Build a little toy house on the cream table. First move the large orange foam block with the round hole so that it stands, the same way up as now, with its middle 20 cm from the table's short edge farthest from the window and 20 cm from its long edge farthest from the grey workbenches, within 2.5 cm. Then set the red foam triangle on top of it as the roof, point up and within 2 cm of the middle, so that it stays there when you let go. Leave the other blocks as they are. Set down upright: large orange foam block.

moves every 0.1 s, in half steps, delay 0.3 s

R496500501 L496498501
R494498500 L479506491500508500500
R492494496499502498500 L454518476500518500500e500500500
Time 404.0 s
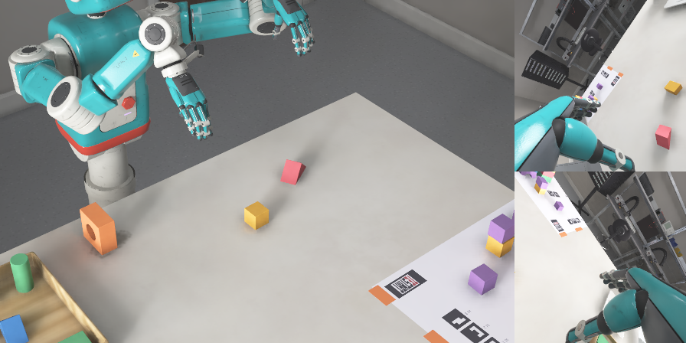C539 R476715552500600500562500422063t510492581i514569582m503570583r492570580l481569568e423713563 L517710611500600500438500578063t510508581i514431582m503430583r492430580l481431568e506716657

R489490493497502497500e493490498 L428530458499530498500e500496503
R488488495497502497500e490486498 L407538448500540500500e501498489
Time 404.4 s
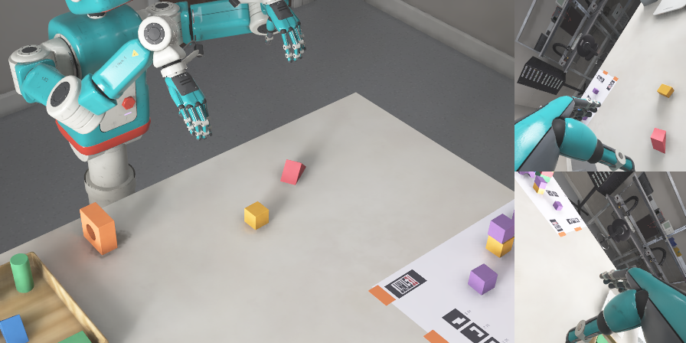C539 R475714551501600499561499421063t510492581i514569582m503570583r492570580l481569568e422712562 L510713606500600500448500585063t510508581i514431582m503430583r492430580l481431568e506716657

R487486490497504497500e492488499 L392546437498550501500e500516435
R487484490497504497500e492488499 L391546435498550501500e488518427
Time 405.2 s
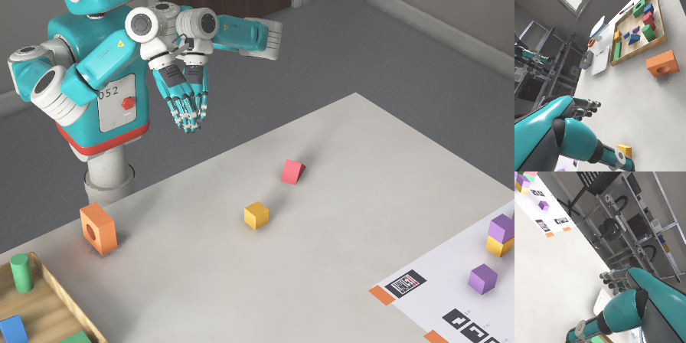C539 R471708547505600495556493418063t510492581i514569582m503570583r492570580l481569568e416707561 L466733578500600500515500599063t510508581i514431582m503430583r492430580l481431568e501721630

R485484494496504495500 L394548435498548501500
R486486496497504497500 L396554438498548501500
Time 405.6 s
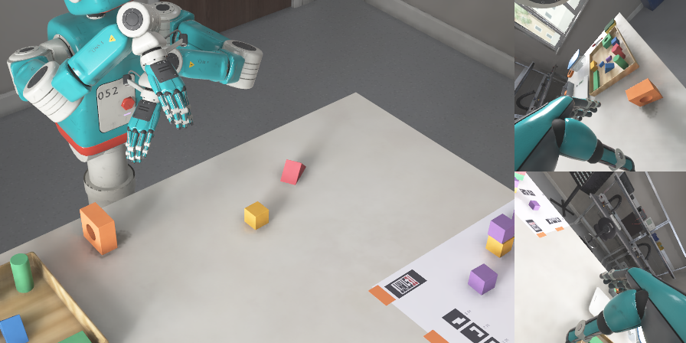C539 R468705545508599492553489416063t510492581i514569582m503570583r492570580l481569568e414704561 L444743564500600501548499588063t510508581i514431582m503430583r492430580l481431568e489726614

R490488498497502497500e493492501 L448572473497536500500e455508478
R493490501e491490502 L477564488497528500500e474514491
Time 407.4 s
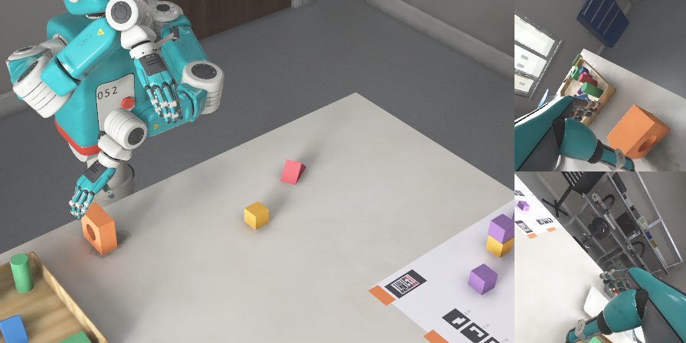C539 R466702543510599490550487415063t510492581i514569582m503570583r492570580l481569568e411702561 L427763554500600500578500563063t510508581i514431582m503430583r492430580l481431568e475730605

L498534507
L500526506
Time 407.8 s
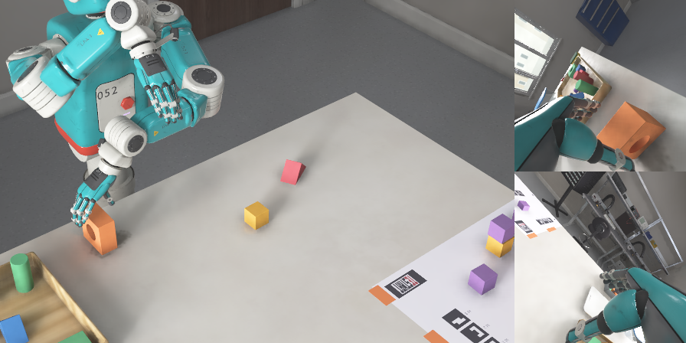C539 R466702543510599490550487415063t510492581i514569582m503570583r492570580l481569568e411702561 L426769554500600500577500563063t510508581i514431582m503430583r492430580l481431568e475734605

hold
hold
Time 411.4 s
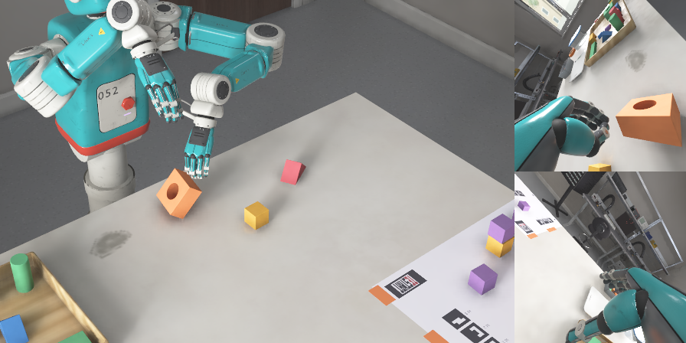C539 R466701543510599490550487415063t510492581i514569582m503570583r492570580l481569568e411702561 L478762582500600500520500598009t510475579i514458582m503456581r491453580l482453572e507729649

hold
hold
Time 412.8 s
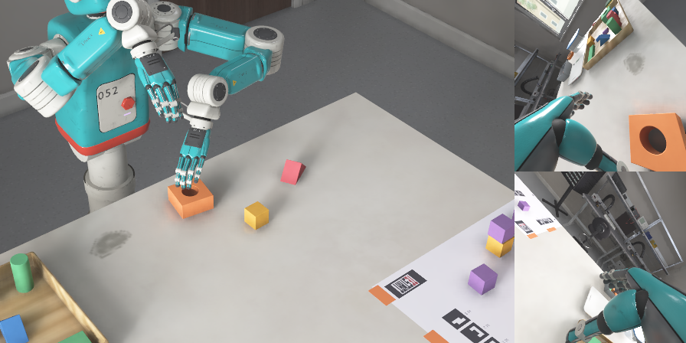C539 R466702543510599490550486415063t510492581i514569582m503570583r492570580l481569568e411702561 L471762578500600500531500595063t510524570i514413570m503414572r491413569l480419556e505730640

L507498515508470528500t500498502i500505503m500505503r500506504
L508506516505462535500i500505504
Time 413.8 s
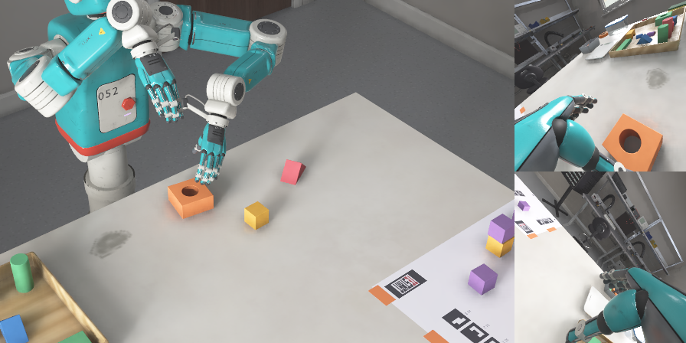C539 R466701543510599490550487415063t510492581i514569582m503570583r492570580l481569568e411702561 L473764584452587489477500597063t510515577i514425578m503423578r491422576l482425563e506735657

L501520510491478518500t500501500i500499500
L500516506495488509500
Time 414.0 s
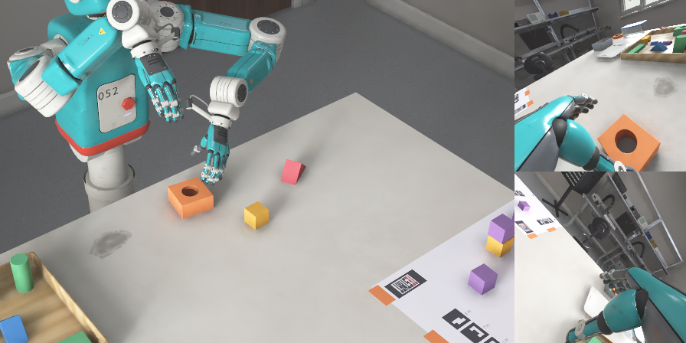C539 R466701543510599490550486415063t510492581i514569582m503570583r492570580l481569568e411702561 L474766586443579478464500593063t510515577i514423578m503422578r491422576l481424562e505736662

L497508503
hold
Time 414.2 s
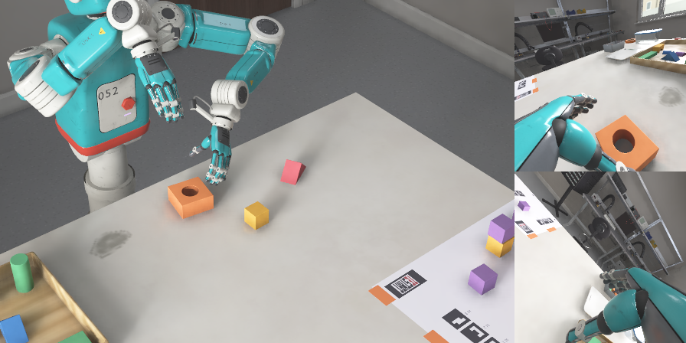C539 R466701543510599490550486415063t510492581i514569582m503570583r492570580l481569568e411702561 L475768587439573469454500589063t510516577i514423577m503422578r491422576l481424562e504738665

R496500501
hold
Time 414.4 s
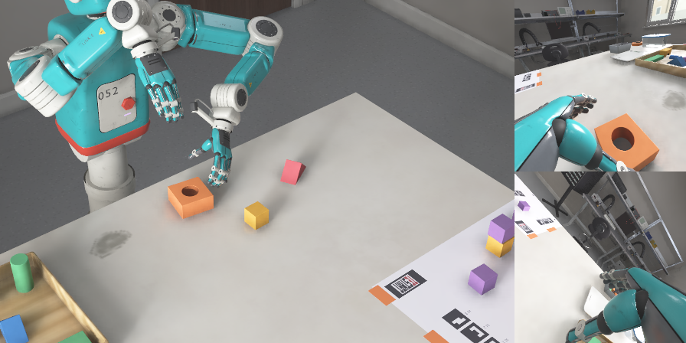C539 R466701543510599490550486415063t510492581i514569582m503570583r492570580l481569568e411702561 L475769587438571466451500587063t510516577i514422577m503422578r491422576l481424562e504739666

hold
hold
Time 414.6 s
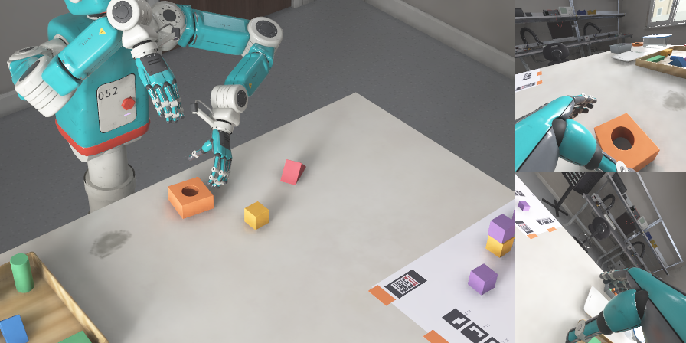C539 R466702543510599490550486415063t510492581i514569582m503570583r492570580l481569568e411702561 L475769587438571466451500587063t510516577i514422577m503422578r491422576l481424562e504739666

L494500500
hold
L496500498
hold
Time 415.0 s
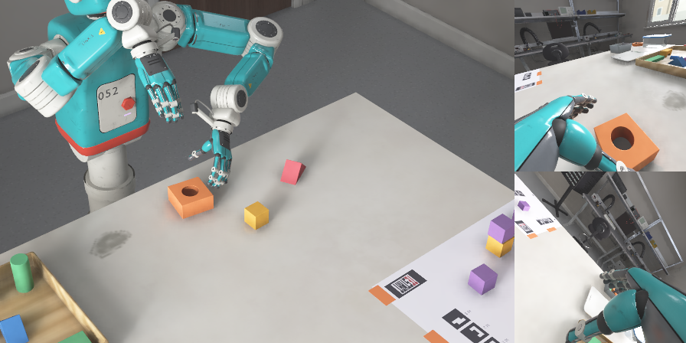C539 R466702543510599490550486415063t510492581i514569582m503570583r492570580l481569568e411702561 L474769587438571466452500587063t510516577i514422577m503422578r491422576l481424562e504739665

hold
L498524504500498500500
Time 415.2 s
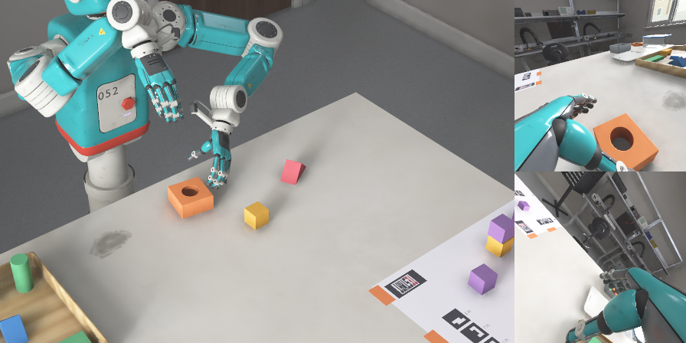C539 R466702543510599490550486415063t510492581i514569582m503570583r492570580l481569568e411702561 L474769587438571466452500587063t510516577i514422577m503422578r491422576l481424562e504739665

L500548506
L500552506500498500500
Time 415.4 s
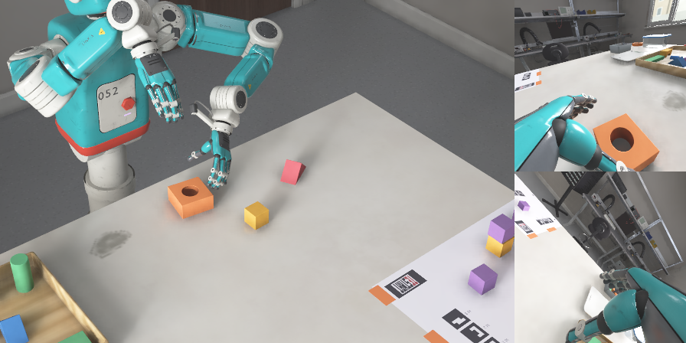C539 R466702543510599490550486415063t510492581i514569582m503570583r492570580l481569568e411702561 L474769587438571466452500587063t510516577i514422577m503422578r491422576l481424562e504739665

L498544504
L497530503
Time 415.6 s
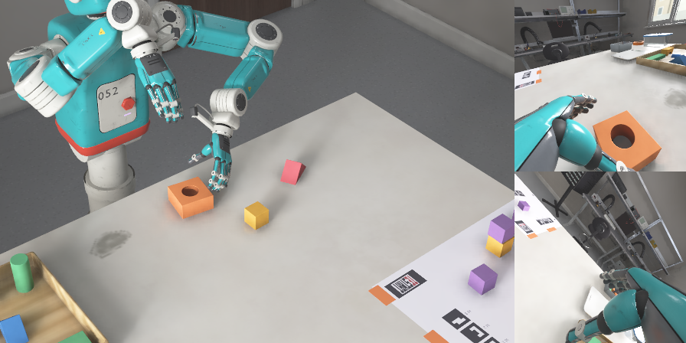C539 R466702543510599490550486415063t510492581i514569582m503570583r492570580l481569568e411702561 L475774587438571465451499587063t510516577i514422577m503422578r491422576l481424562e503741665

L497518500
L496508501
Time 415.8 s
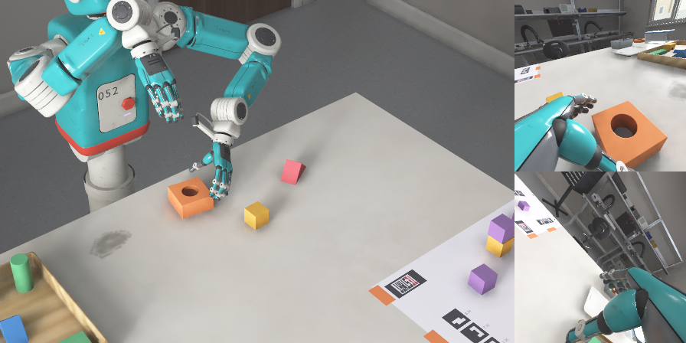C539 R466702543510599490550486415063t510492581i514569582m503570583r492570580l481569568e411702561 L475779587438570465450500587063t510516577i514422577m503422578r491422576l481424562e502744665

hold
hold
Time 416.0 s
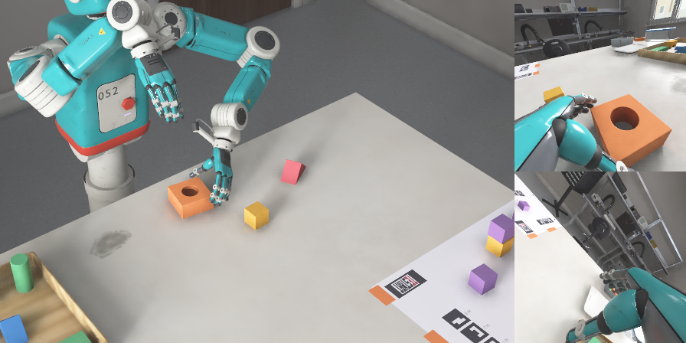C539 R466702543510599490550486415063t510492581i514569582m503570583r492570580l481569568e411702561 L475782587438571465450500587063t510516577i514422577m503422578r491422576l481424562e502745665

hold
Lt500490504i500511505m500512504r500512504l500510507
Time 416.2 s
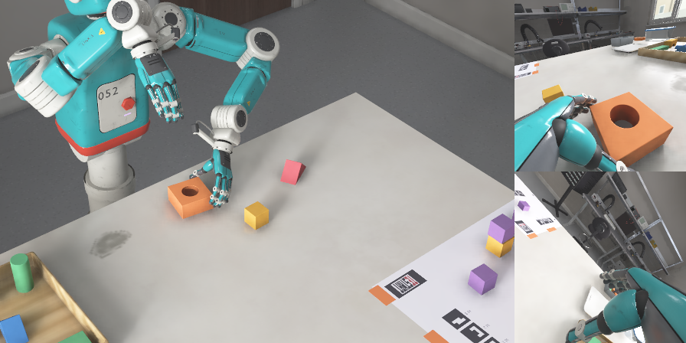C539 R466702543510599490550486415063t510492581i514569582m503570583r492570580l481569568e411702561 L475782587438571465450500587063t510516577i514422577m503422578r491422576l481424562e502745665

Lt500488504i500513505
Lt500489504m500511503r500510503l500509506
Lt500503498i500498499m500497499r500501501l500502502
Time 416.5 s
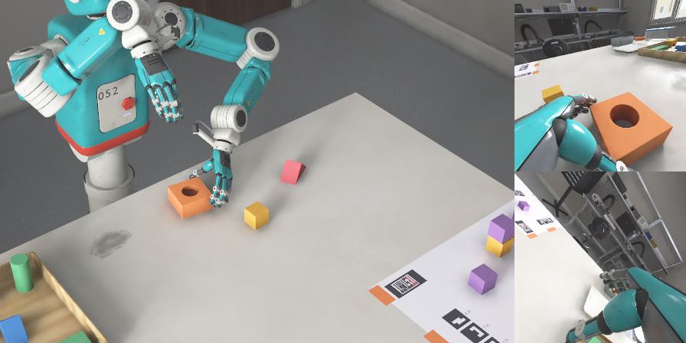C539 R466702543510599490550486415063t510492581i514569582m503570583r492570580l481569568e411702561 L475782587438571465450500587063t510515578i514424579m503424579r491424577l481425563e502745665

Lt500497501i499501501m500499500
Lt500487503i499506502m500502501
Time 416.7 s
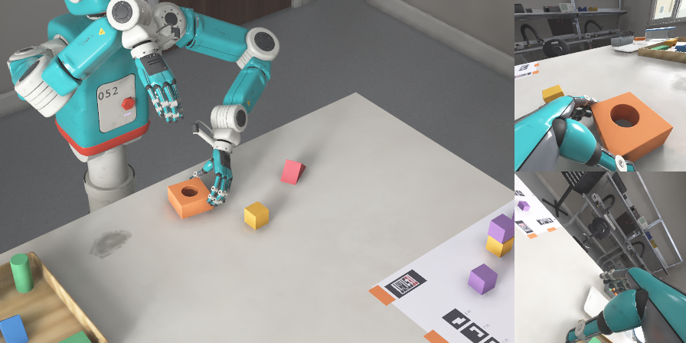C539 R466702543510599490550486415063t510492581i514569582m503570583r492570580l481569568e411702561 L475782587438571465450500587063t510510580i514430581m503431582r491433580l481433568e502745665

Lt500481504i499511503m500505501
L497500500
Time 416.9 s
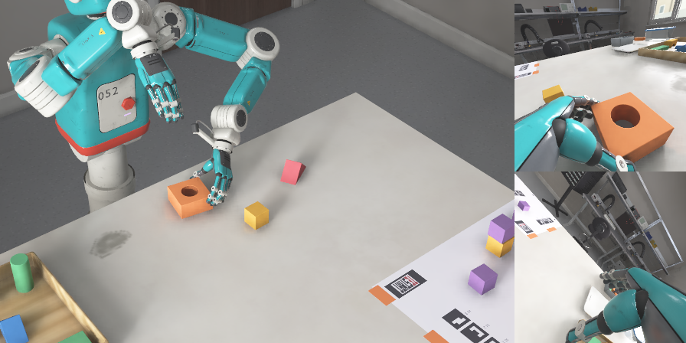C539 R466702543510599490550486415063t510492581i514569582m503570583r492570580l481569568e411702561 L475782587438571465450500587063t510511579i514428581m503429581r491432580l481433569e502745665

Lt500482502i499514504m500508502r500503500l500501501
hold
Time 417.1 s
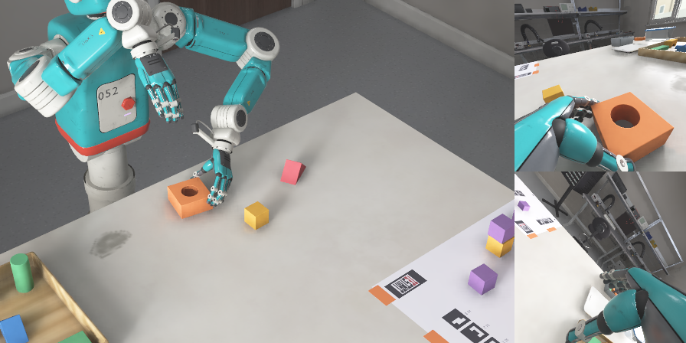C539 R466702543510599490550486415063t510492581i514569582m503570583r492570580l481569568e411702561 L475782587438571465450500587063t510507581i514429581m503430582r491432580l481434569e502745665

hold
Lm500506501
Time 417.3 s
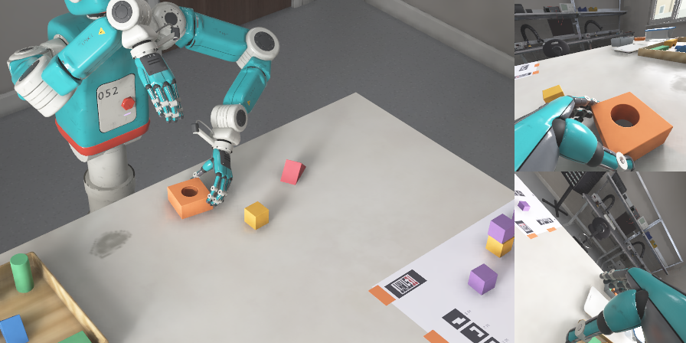C539 R466702544510599490550486415063t510492581i514569582m503570583r492570580l481569568e411702561 L475782587438571465450500587063t511507581i515429581m503430582r491432580l481434569e502745665

hold
L496488501
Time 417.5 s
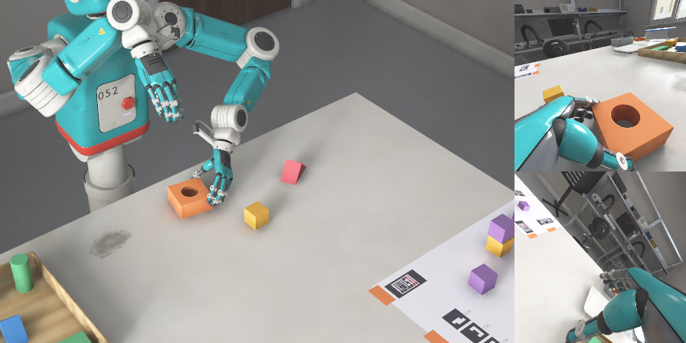C539 R466702543510599490550486415063t510492581i514569582m503570583r492570580l481569568e411702561 L475782587439571465450500587063t511507581i515429581m503431583r491434580l481435570e502745665

L496462501
L504432505502500496500t500477503i498519502m501511499r500506500l500504502
L522412513505498488500
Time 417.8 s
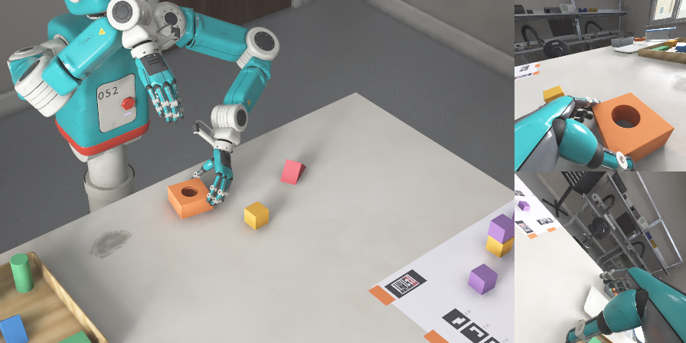C539 R466702543510599490550486415063t510492581i514569582m503570583r492570580l481569568e411702561 L475781587439571465450500587063t510507581i515429582m503431583r491435580l481435570e502744665

L539420522512498480500r500504501
L556446526518498469500i499514502m501508500
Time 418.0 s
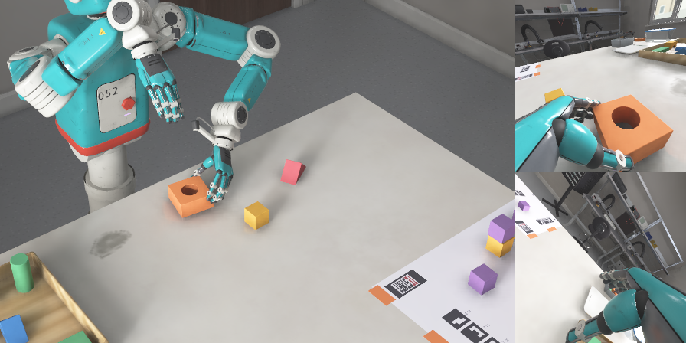C539 R466702543510599490550487415063t510492581i514569582m503570583r492570580l481569568e411702561 L475776587439571465450500587063t510506581i515430582m502431583r491435580l481435570e503741666

L566470528523496462500
L573484531523496459500i500513502r500501500
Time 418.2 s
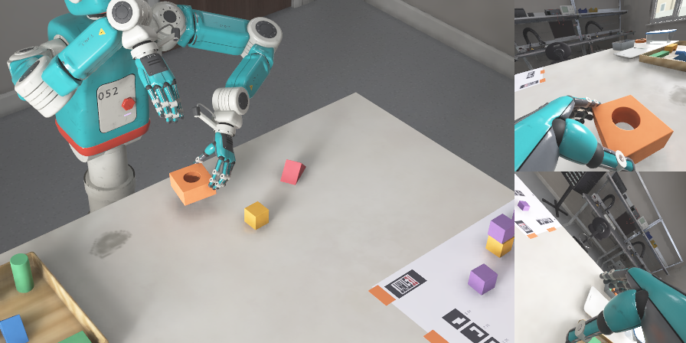C539 R466702543510599490550486415063t510492581i514569582m503570583r492570580l481569568e411702561 L479767589443575467449500586063t510510580i514433582m502433583r491437580l481438571e504735669

L573490531523496459500
L573492531525496458500
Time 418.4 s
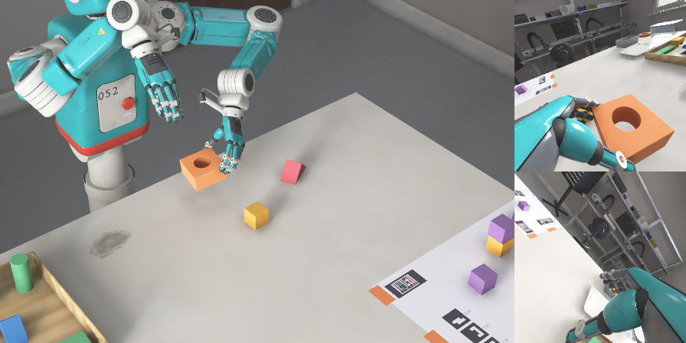C539 R466702543510599490550486415063t510492581i514569582m503570583r492570580l481569568e411702561 L486763592453584472449500586063t510510581i514433582m503432582r491437581l481439571e504731670

L570492530526496460500
L570490530526496460500
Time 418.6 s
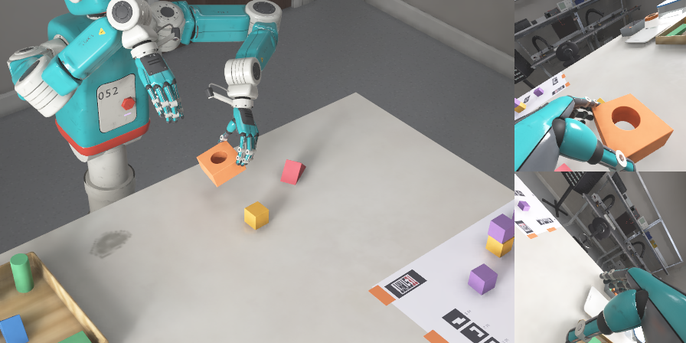C539 R466702543510599490550486415063t510492581i514569582m503570583r492570580l481569568e411702561 L494762595466592479447500585063t510509581i514432582m503432582r491436580l481439571e504729672

L568490529526496460500e503488495
L568492529526496460500
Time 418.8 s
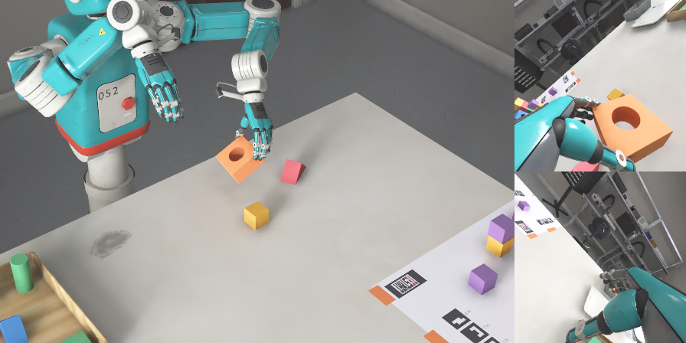C539 R466702543510599490550486415063t510492581i514569582m503570583r492570580l481569568e411702561 L503761599481597488446500584063t510509581i514432582m503432582r491436580l481439571e504728672

L570492530526496460500
L571494529526494460500
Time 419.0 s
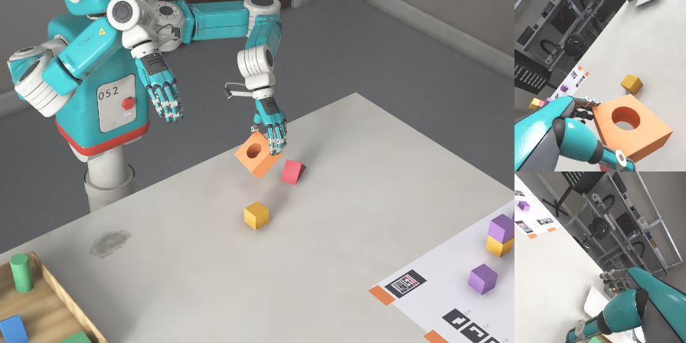C539 R466702543510599490550486415063t510492581i514569582m503570583r492570580l481569568e411702561 L511760602495600497445500583063t510509581i514432582m503432582r491436580l481439571e504727672

L571494529528494461500
L570496530528496461500
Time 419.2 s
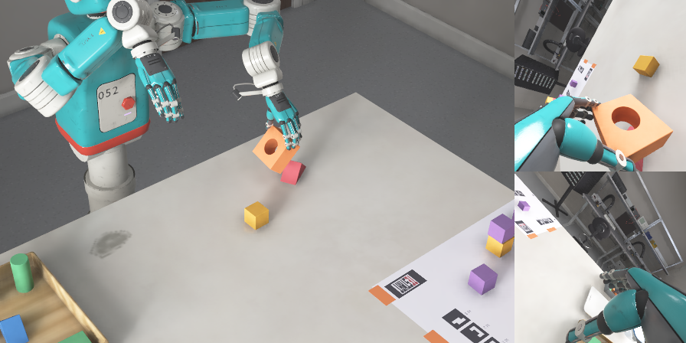C539 R466702543510599490550486415063t510492581i514569582m503570583r492570580l481569568e411702561 L519760606510599507444500583063t510509581i514432582m503432582r491436580l481439571e504726672

L568496529528496461500
L570496527528496461500
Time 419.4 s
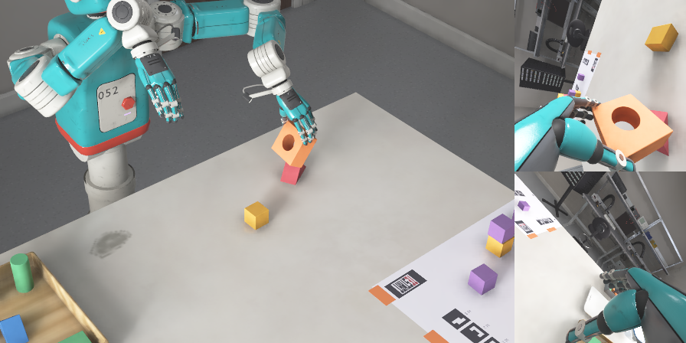C539 R466702543510599490550486415063t510492581i514569582m503570583r492570580l481569568e411702561 L527759609524596517442500581063t510509581i514432582m503432582r491436580l481439571e504726671

L570508527526496465500
L568526529521498472500
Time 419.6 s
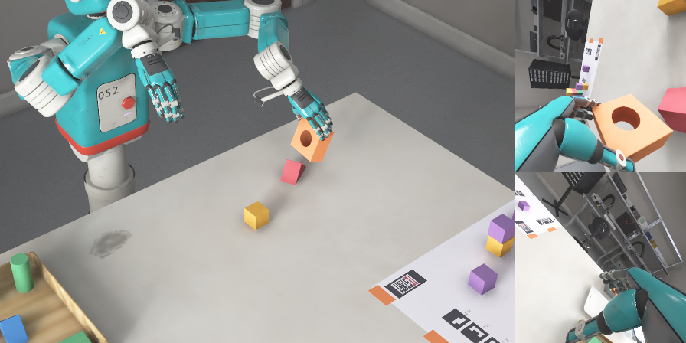C539 R466702543510599490550486415063t510492581i514569582m503570583r492570580l481569568e411702561 L535759613536589527440500580063t510509581i514432582m503432582r491436580l481439571e505727671

L553540523515498480500
L526546512t500475503i499514502m500510500r501503500
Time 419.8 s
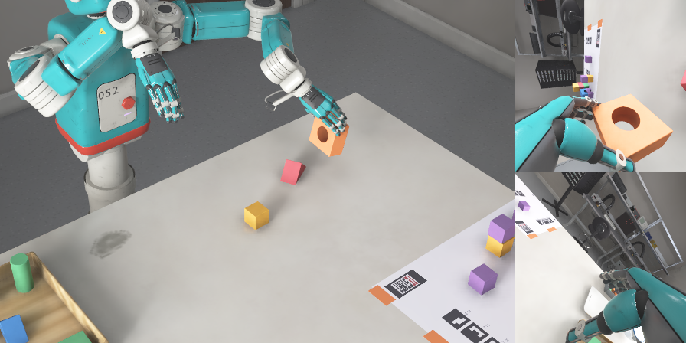C539 R466702543510599490550486415063t510492581i514569582m503570583r492570580l481569568e411702561 L543758616547580536439500579063t510509581i514432582m503432582r491436580l481439571e505728670

L504536505
L496516501
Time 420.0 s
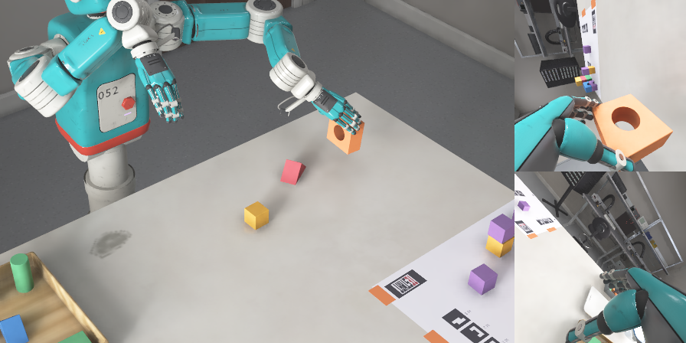C539 R466702543510599490550486415063t510492581i514569582m503570583r492570580l481569568e411702561 L551762619554573542438500579063t510509581i514432582m503432582r491436580l481439571e505729669

hold
hold
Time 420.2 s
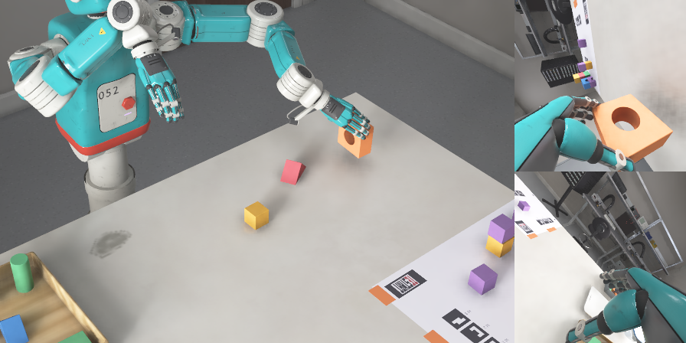C539 R466702543510599490550486415063t510492581i514569582m503570583r492570580l481569568e411702561 L553767620555571544438500579063t510509581i514432582m503432582r491436580l481439571e505731668

hold
L497512505497500500500
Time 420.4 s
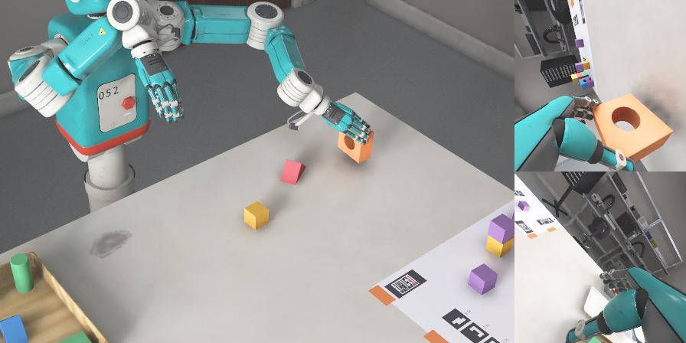C539 R466702543510599490550486415063t510492581i514569582m503570583r492570580l481569568e411702561 L553768620555571544438500578063t510509581i514432582m503432582r492436580l481439571e505731668

L498522510494500500500
L496516508
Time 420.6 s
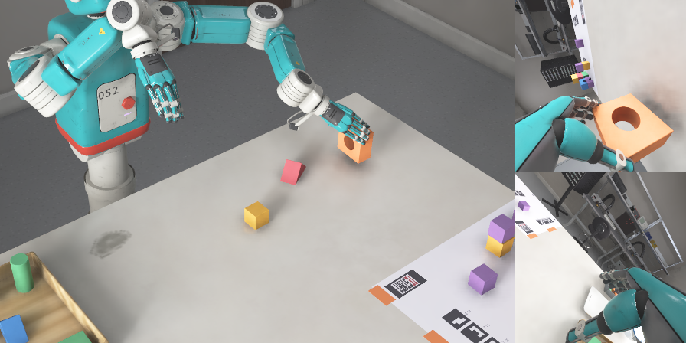C539 R466702543510599490550486415063t510492581i514569582m503570583r492570580l481569568e411702561 L553768620555571544438500579063t510509581i514432582m503432582r492436580l481439571e505731668

hold
hold
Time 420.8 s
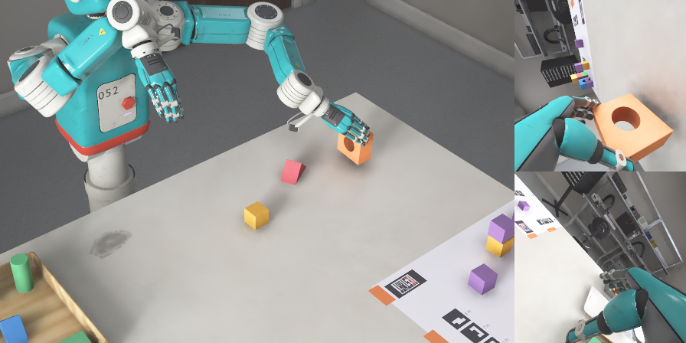C539 R466702543510599490550486415063t510492581i514569582m503570583r492570580l481569568e411702561 L553771620555572542438501579063t510509581i514432582m503432582r492436580l481439571e505731669

L497498500
Lt500476503i499513501r500504501
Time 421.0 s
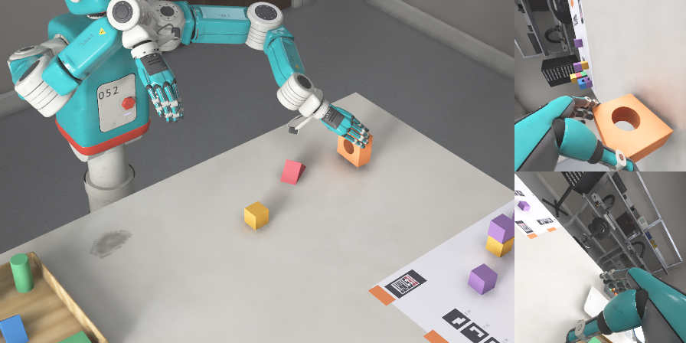C539 R466702543510599490550486415063t510492581i514569582m503570583r492570580l481569568e411702561 L553772621555572542438502579063t510509581i514432582m503432582r492436580l481439571e504732669

hold
L497502503
L497506503
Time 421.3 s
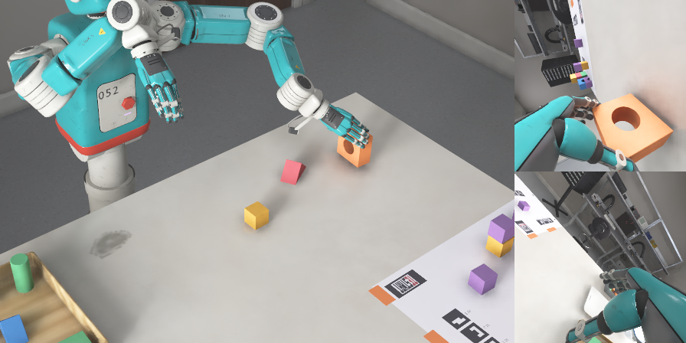C539 R466702543510599490550486415063t510492581i514569582m503570583r492570580l481569568e411702561 L553772621555572542438502579063t510509581i514432582m503432582r492436580l481439571e505732669

L498506501i500512502r500502500
L497504500
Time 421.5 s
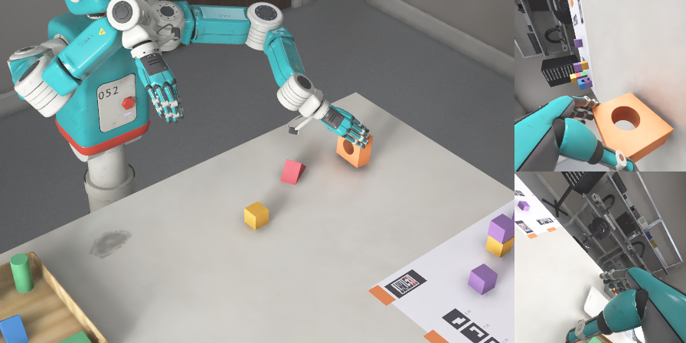C539 R466702543510599490550486415063t510492581i514569582m503570583r492570580l481569568e411702561 L553772621555572542438502579063t510509581i513433582m503432582r491436581l481439571e505732669

L496504501
L496506501
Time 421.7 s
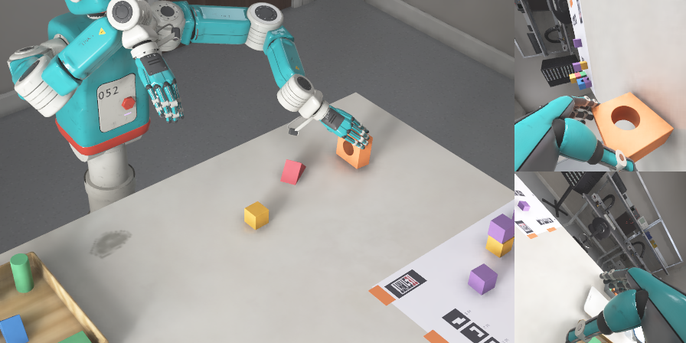C539 R466702543510599490550486415063t510492581i514569582m503570583r492570580l481569568e411702561 L553773621555572542438502578063t510509581i514433582m502432582r491436581l481439571e505732669

L496506501
L498496501t500477503r500504501
